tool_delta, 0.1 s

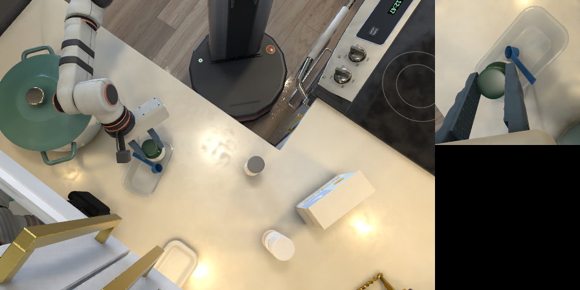R -181 823 112, 27 87 -42, -84 0 -55, 37. Camera 936, 0 99 16, 100 0 0

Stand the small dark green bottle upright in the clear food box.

R497500504500500500517
